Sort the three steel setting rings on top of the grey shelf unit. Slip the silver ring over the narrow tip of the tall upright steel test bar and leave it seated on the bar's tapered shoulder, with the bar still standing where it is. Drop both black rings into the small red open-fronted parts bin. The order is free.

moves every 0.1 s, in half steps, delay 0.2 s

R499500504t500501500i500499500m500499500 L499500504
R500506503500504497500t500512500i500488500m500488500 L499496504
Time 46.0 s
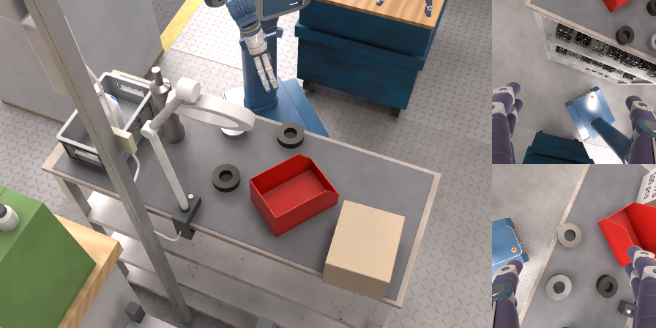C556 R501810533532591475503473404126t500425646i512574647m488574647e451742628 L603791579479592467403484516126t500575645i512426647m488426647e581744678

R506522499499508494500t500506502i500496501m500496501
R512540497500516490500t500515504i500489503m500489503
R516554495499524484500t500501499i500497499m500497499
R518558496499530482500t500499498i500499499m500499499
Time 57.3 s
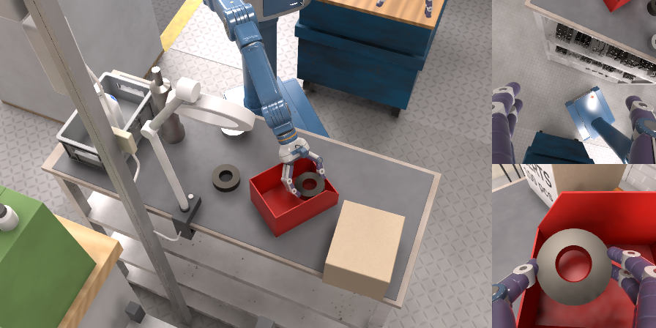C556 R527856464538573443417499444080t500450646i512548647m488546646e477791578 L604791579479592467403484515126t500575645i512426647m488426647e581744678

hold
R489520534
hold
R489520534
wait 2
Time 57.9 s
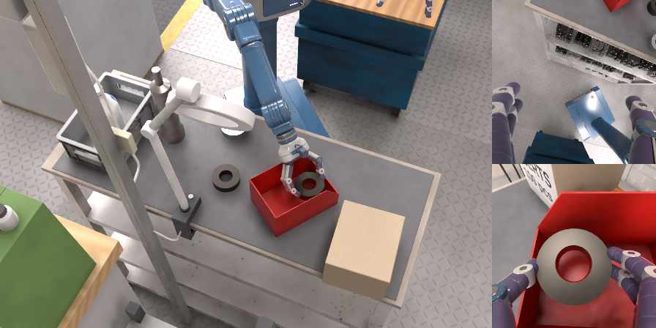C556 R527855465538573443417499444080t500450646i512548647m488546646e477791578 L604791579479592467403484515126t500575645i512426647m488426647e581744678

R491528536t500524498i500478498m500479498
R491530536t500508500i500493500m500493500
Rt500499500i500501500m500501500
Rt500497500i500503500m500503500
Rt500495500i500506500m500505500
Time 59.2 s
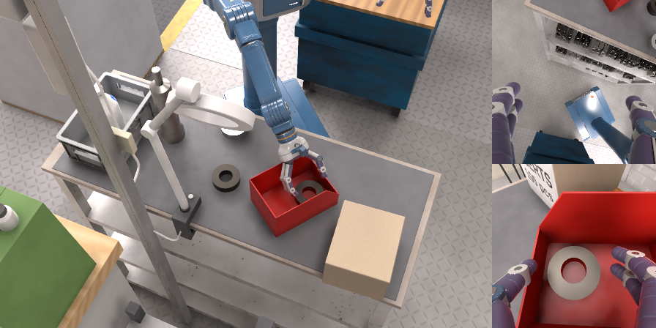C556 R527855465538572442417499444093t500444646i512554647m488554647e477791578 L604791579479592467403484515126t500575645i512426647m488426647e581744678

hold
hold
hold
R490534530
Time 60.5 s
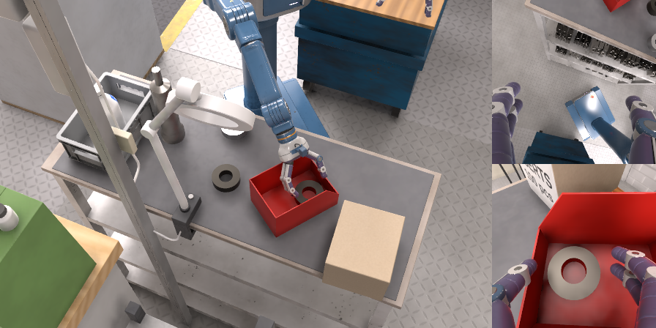C556 R527855465538572442417500444093t500444646i512554647m488554647e477791578 L604791579479592467403484515126t500575645i512426647m488426647e581744678

R482444541510502507500
R470460550508506509500
R455478556504508511500
R442490561499512514500
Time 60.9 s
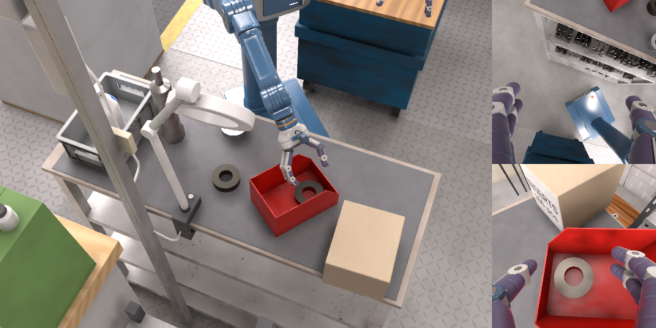C556 R526839465538572442417499444093t500444646i512554647m488554647e476785581 L603791579479592467403484515126t500575645i512426647m488426647e581744678

R430504567500516517500
R416510575500518517500
R406512575501520516500
R402508567500520513500
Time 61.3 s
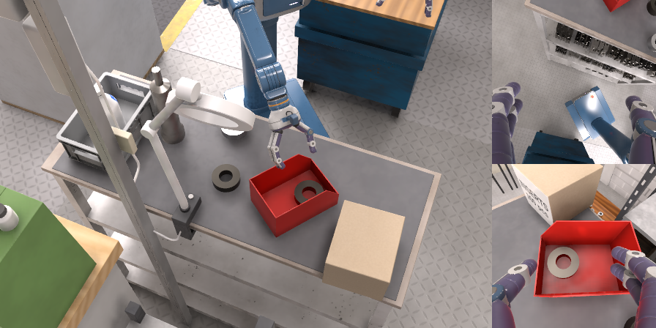C556 R515830474526573437413490452093t500444646i512554647m488555647e472768591 L603791579479592467403484515126t500575645i512426647m488426647e581744678

R398512559502520511500
R393518552502522507500
R390526543503520500500
R386536532505520494500
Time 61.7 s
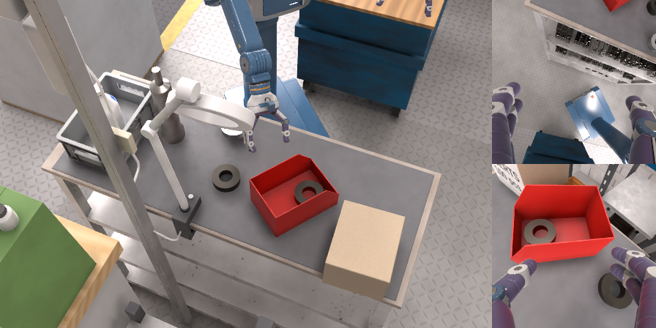C556 R496833488512575435409482464093t500444646i512554647m488555647e462756602 L604791579479592467403484515126t500575645i512426647m488426647e581744678

R386544515508518489500
R392554497510516483500
R414556485510514483500
R445546484508510486500
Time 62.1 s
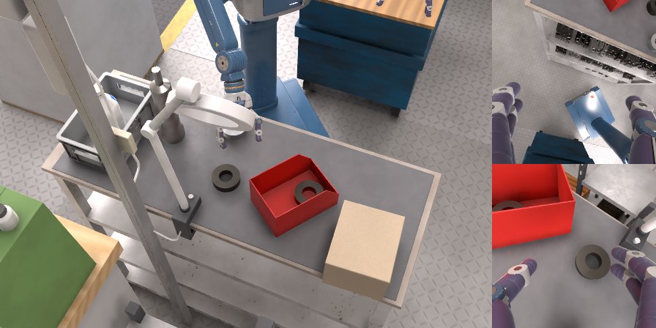C556 R475839494507577436404488475093t500444646i512554647m488555647e442755603 L604791579479592467403484516126t500575645i512426647m488426647e581744678

R472530491504506491500
R487512500
hold
hold
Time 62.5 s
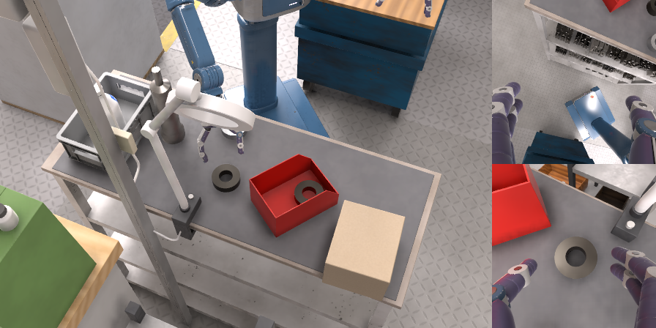C556 R463848489512579440402500480093t500444646i512554647m488555647e430763597 L603791579479592467403484515126t500575645i512426647m488426647e581744678

hold
R495516506t500493500i500508500m500507500
R498534503
R500554497i500506500m500506500
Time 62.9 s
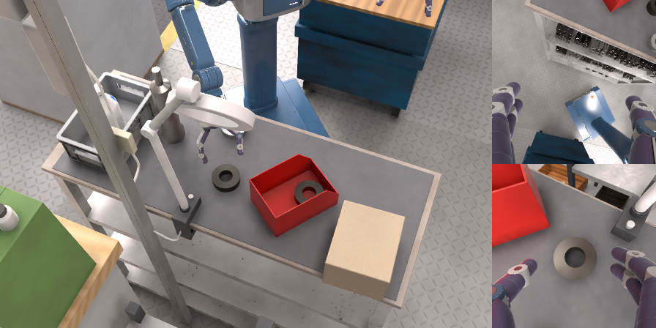C556 R463849489512579440402501481093t500444646i512554647m488555647e430764597 L603791579479592467403484515126t500575645i512426647m488426647e581744678

R499568494
R498568496
R497560500500500500500
R498544503
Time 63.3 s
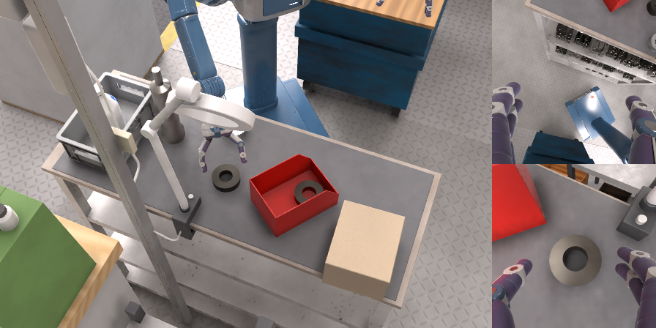C556 R463859486512579440402501481107t500438646i512562647m488561647e433768591 L604791579479592467403484515126t500575645i512426647m488426647e581744678

R498530509
R498516513
hold
hold
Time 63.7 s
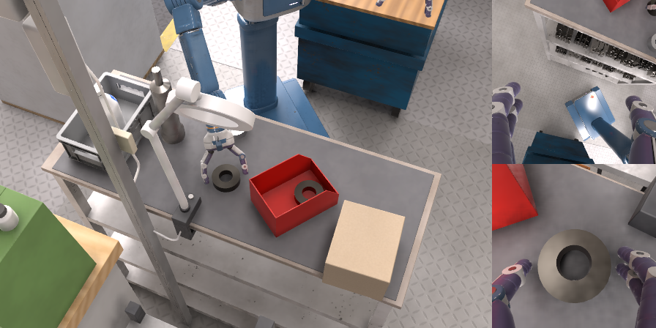C556 R464868483513580441402501480108t500437646i512562647m488562647e436774586 L603791579479592467403484515126t500575645i512426647m488426647e581744678

hold
Rt500507500i500495500m500494500
Rt500513500i500489500m500488500
Ri500489500m500487500
Ri500489500m500487501
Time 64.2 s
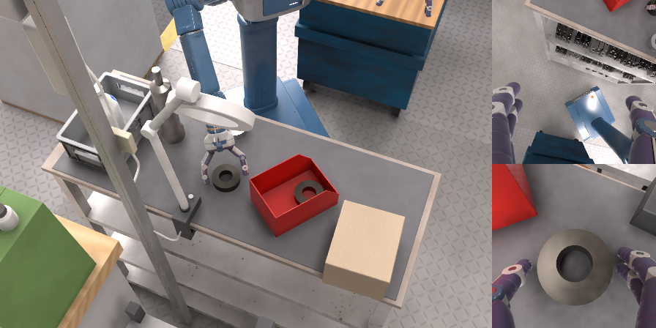C556 R464869483513579440402501481106t500439646i512561647m488562646e437774585 L603791579479592467403484515126t500575645i512426647m488426647e581744678

Rt500503500i500489500m500487501
Rt500503500i500488500m500487501
Rt500494500i500499500m500499500
Rt500507500i500492500m500492500
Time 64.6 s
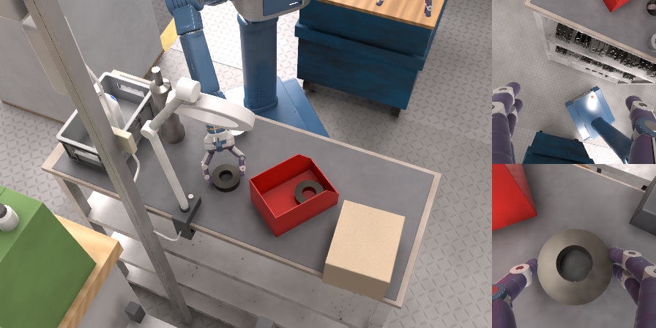C556 R464869483513579440402502481084t500449646i512549647m488551646e437774585 L603791579479592467403484515126t500575645i512426647m488426647e581744678

Rt500521499i500484499m500483499
Rt500530497i500475497m500475498
Ri500475497m500474498
R496500519t500531495i500470496m500470497
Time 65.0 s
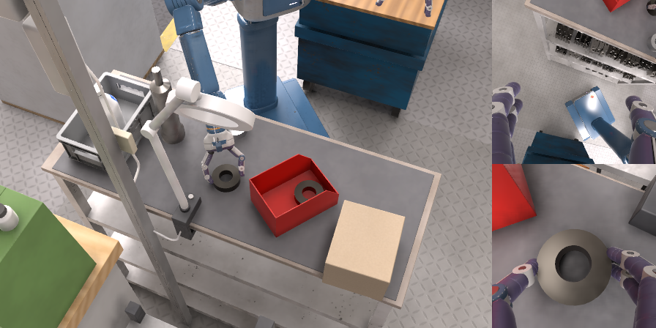C556 R464869483513579440402502481082t500449646i512548647m488550646e436774585 L603791579479592467403484515126t500575645i512426647m488426647e581744678

R497490518
R498476519
R509452522498498503500m500472496
R520432527495498504500
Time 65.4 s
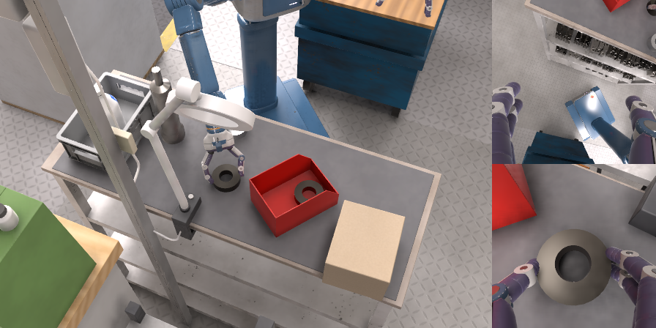C556 R464869483513579441402501481079t500451646i512546647m488548647e436774586 L603791579479592467403484515126t500575645i512426647m488426647e581744678

R526422535495496504500
R528426536495496504500
R524442528496496502500
R516464522497498500500
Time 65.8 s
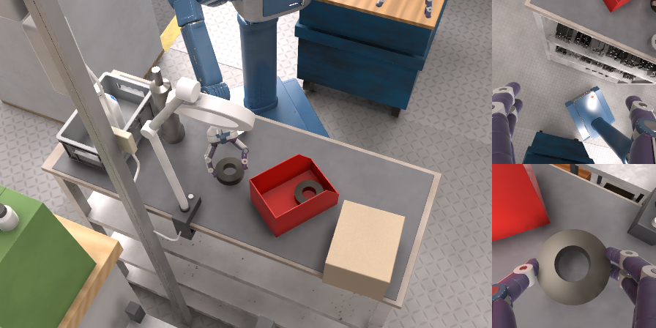C556 R467861484512579440402499479079t500450646i512546647m488547647e438768590 L603791578479592467403484515126t500575645i512426647m488426647e581744678

hold
R498490513
R494494515
hold
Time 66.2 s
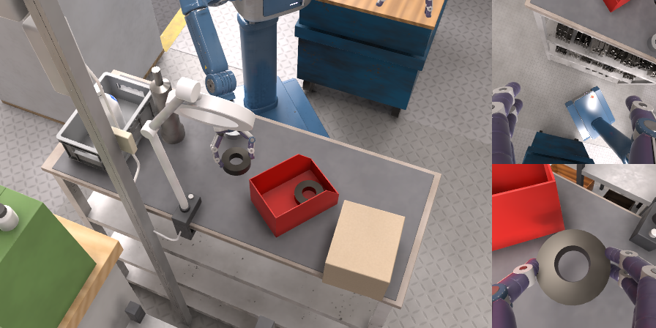C556 R472852487513578439403498476079t500450646i512546647m488547647e440763594 L604791579479592467403484515126t500575645i512426647m488426647e581744678

R495490516
R505480516496502502500
R517466518
R536448519495504504500
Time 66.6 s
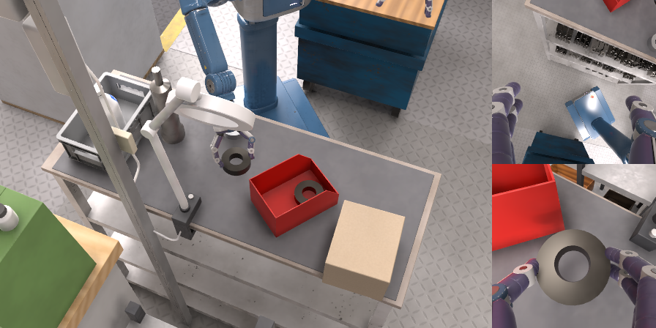C556 R472852487513578439403498476079t500450646i512546647m488547647e440763594 L603791579479592467403484515126t500575645i512426647m488426647e581744678

R551430518492504504500
R564424511490500503500
R573422500492496501500
R576434485494490501500
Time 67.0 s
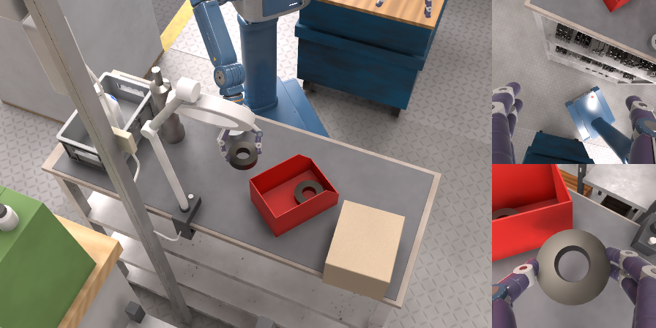C556 R480843487511576436403495478079t500450646i512546647m488547647e448758598 L603791579480592467403484515126t500575645i512426647m488426647e581744678

R578446473496486499500
R576462462497480498500
R579476454498476496500
R578494453499476494500
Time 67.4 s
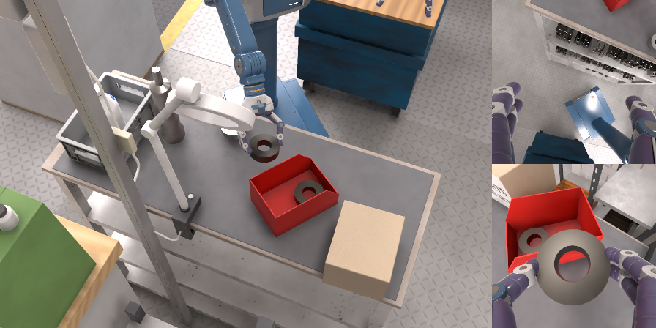C556 R496830483514574434404493473079t500450646i512545647m488547647e461757599 L604791579479592467403484515126t500575645i512426647m488426647e581744678

R577514458500474493500
R569536474503474492500
R561550488506476495500
R543538500505484496500
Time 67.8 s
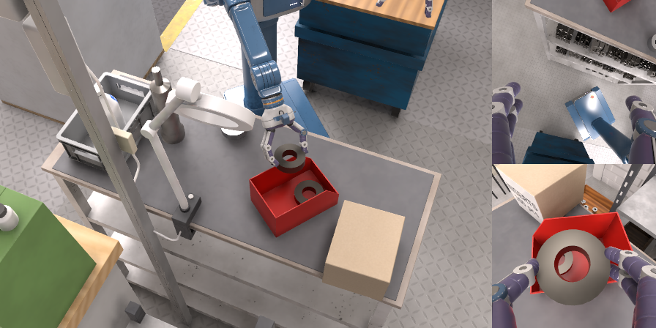C556 R514830472527574438410496457079t500450646i512545647m488547647e471769589 L604791579479592467403484515126t500575645i512426647m488426647e581744678

R524520511504490498500
R503516522
R492520531
hold
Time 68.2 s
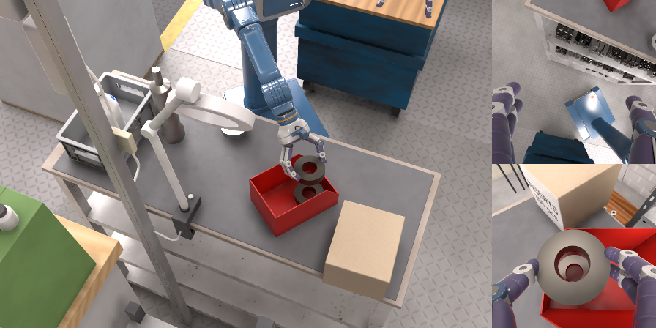C556 R526835466536574443416499445079t500450646i512545647m488547647e476784581 L604792578479592467403484515126t500575645i512426647m488426647e581744678

hold
R486542532
R486558532507498500500
R484584531
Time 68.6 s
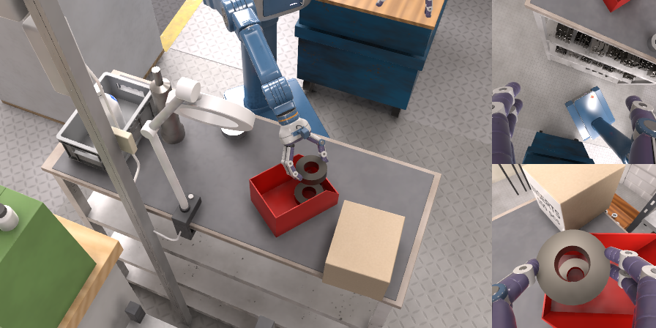C556 R527834465537573443417499445079t500450646i512545647m488547647e477785581 L603791579479592467403484515126t500575645i512426647m488426647e581744678

R484596531506498502500
R486598532506498502500
R489580532
R489568534
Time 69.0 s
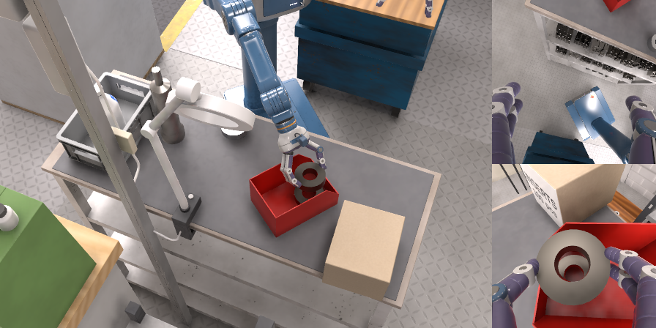C556 R526845465538573443417499444079t500450646i512545647m488547647e476787579 L604791579479592467403484515126t500575645i512426647m488426647e581744678

R490550533
R490534533
hold
hold
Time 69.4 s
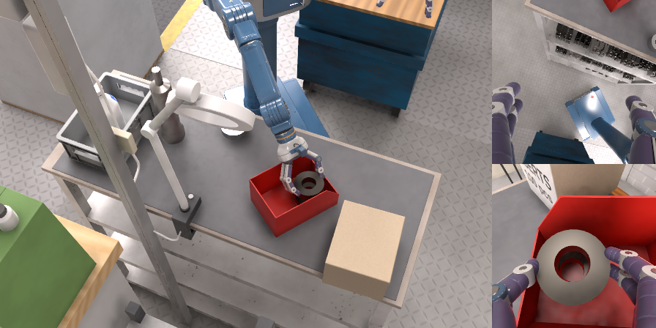C556 R526855464538573443417500444079t500450646i512545647m488547647e476791578 L604792579479592467403484515126t500575645i512426647m488426647e581744678

R491522536
hold
hold
hold
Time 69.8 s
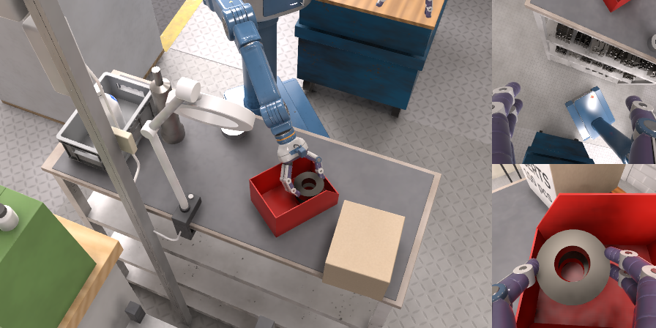C556 R526855464538573443417500444079t500450646i512545647m488547647e476791578 L604791579479592467403484515126t500575645i512426647m488426647e581744678

hold
R489520534
R489518534
hold
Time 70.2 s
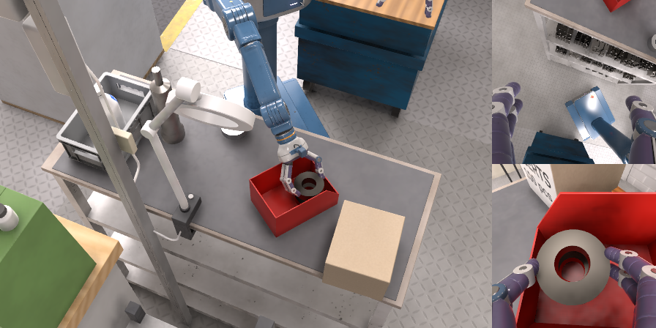C556 R526855465538573443417500444079t500450646i512545647m488547647e477791578 L604791579479592467403484515126t500575645i512426647m488426647e581744678

hold
hold
R491528536t500517499i500486499m500486499
Rt500499500i500500501m500500501
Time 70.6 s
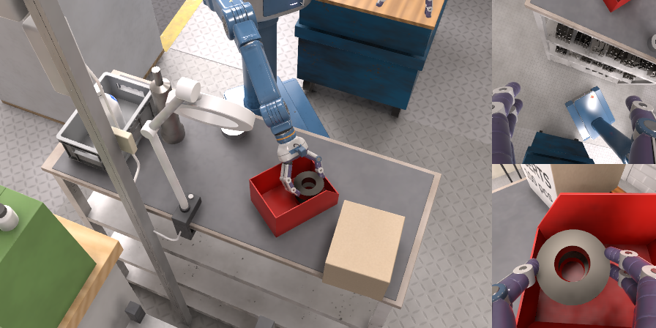C556 R526855465538573443417500444079t500450646i512545647m488547647e476790578 L604791579479592467403484515126t500575645i512426647m488426647e581744678

R490524533t500498500i500502500m500502500
Rt500496500i500504500m500504500
Rt500494500i500509500m500508500
Ri500508500
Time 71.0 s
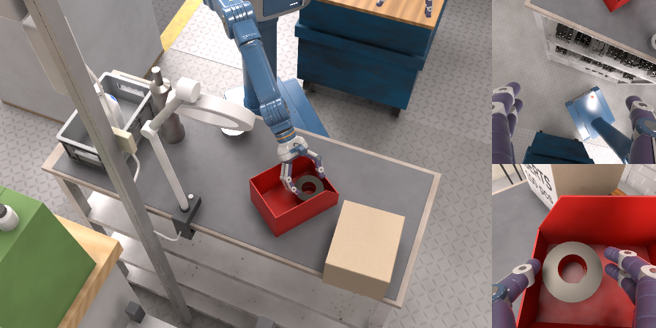C556 R526854465538572442417499444081t500448646i512546647m488548647e476790578 L604791579479592467403484515126t500575645i512426647m488426647e581743678

Rt500498500
hold
Ri500501499
hold
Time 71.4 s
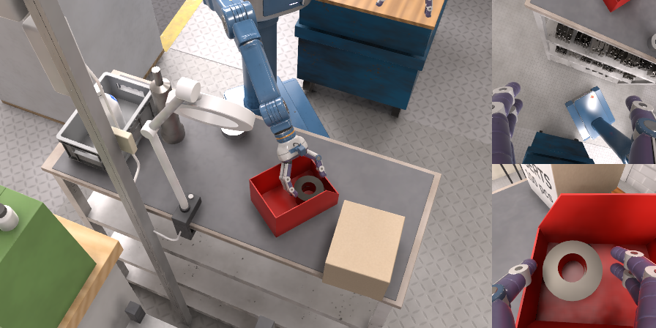C556 R526854465538572443417499444094t500444646i512554647m488555647e476790578 L603791579479592467403484515126t500575645i512426647m488426647e581744678

hold
hold
hold
hold
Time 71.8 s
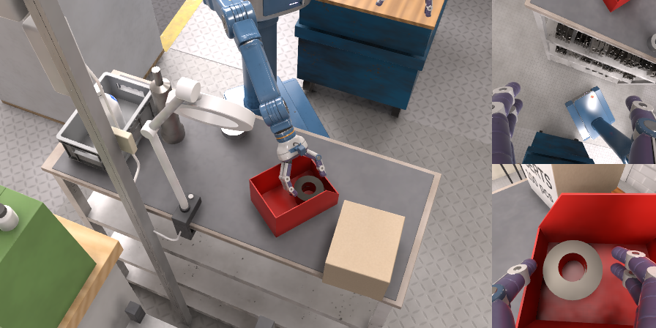C556 R526854465538572443417499444094t500444646i512555647m488555647e476790578 L603791579479592467403484515126t500575645i512426647m488426647e581744678

R492532531
R493534530
R491534528
hold
hold
